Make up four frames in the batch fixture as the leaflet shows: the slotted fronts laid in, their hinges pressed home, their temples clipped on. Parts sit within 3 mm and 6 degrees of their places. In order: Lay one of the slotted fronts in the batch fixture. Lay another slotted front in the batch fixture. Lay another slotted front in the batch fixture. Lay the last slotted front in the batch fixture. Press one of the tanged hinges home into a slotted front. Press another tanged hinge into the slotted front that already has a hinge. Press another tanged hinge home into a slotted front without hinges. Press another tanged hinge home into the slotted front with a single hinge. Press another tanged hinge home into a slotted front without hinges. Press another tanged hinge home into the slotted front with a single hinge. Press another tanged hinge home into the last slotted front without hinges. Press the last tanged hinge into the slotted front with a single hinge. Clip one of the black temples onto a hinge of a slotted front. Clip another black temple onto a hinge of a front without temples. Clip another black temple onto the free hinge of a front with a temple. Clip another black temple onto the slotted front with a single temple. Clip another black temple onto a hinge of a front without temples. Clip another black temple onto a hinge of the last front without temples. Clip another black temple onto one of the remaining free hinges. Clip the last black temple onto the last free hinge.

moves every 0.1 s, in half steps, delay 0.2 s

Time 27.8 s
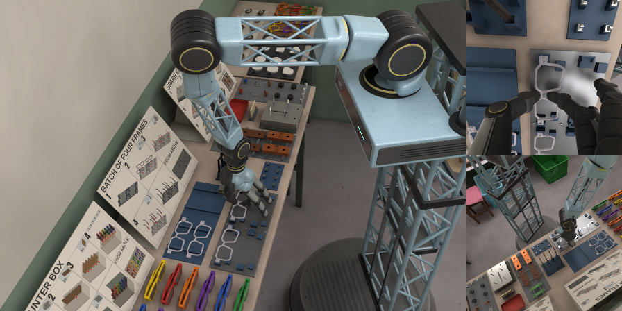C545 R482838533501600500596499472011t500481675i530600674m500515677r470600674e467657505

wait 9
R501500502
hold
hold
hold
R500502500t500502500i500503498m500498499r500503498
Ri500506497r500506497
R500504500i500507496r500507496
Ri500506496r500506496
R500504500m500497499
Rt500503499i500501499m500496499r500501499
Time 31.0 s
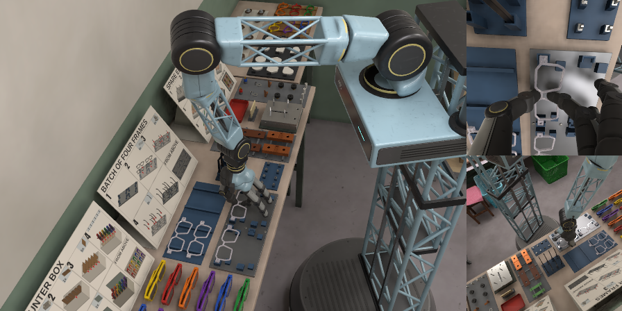C545 R482838533501600500596499472011t500481675i530601673m500515677r470601673e467658505

hold
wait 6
R502500499t500503499i500502499m500496499r500502499
Rt500497500i500511494m500502500r500511494
R500500497t500491500i500516490m500510500r500516490
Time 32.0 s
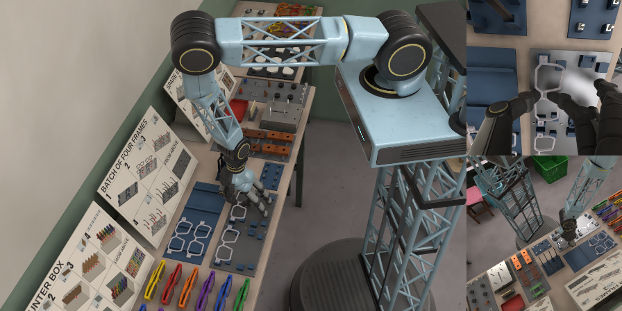C545 R482838533501600500596499472011t500481675i530600674m500515677r470600674e467658505

Rt500489500i500516489m500513501r500516489
Rt500489500i500515489m500513501r500515489
Ri500511491r500511491
Rt500497500m500503500
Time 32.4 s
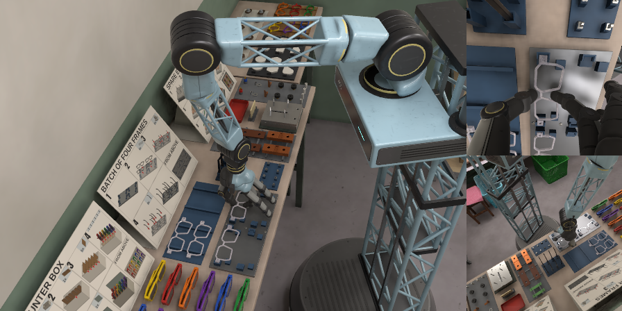C545 R482838532501600500596499472028t500473676i530616664m500524678r470616664e467658504

hold
Ri500504497m500499500r500504497
hold
Rt500501500i500504497r500504497
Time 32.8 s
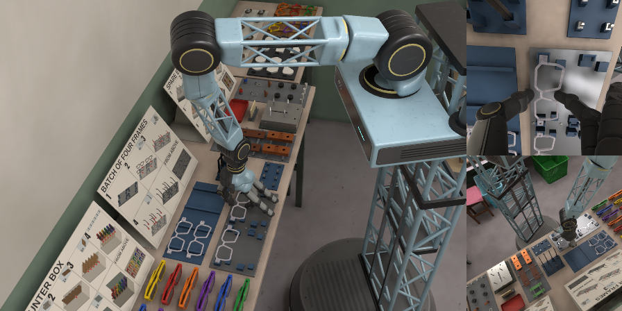C545 R482838532501600500596499472037t500469676i530621660m500529678r470621660e467658504

Ri500501499r500501499
hold
hold
R501490502
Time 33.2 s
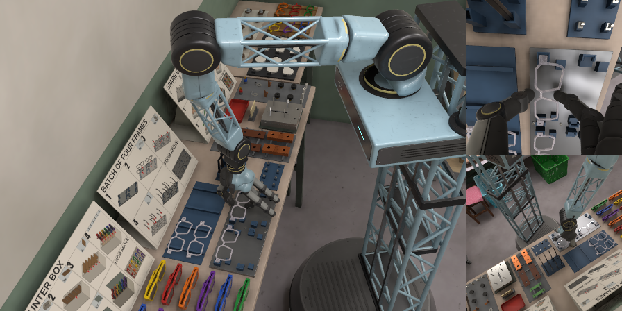C545 R482838532501600500596499472036t500469676i530625657m500529678r470625657e467658504

R501478502i500503497r500503497
R497462500i500503497r500503497
R492456494
R472464477
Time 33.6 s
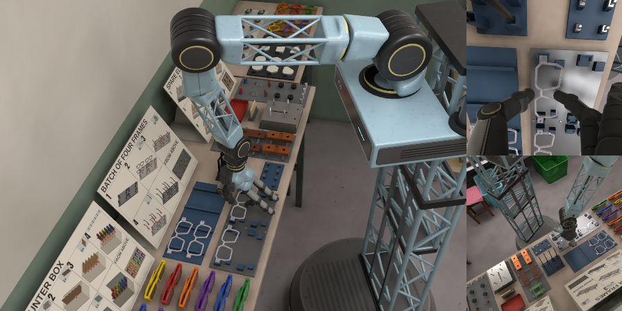C545 R482836532501600500596499472036t500469676i530623659m500528678r470623659e467656504

R453480456
R436494436500500497500
R433500426499500496500
R430500429
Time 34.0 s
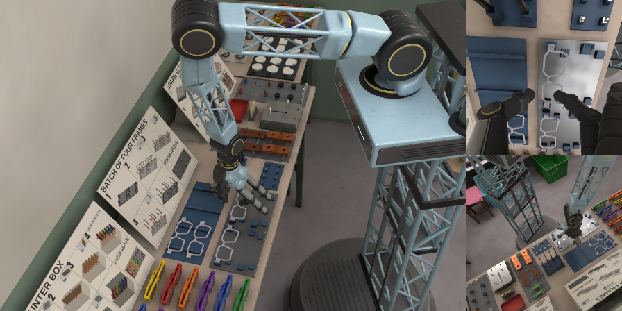C545 R475830526501600500596499472036t500469676i530622659m500528678r470622659e469647505

R432498435497500497500
R429496434497500497500
R431496436
R432498437499500498500
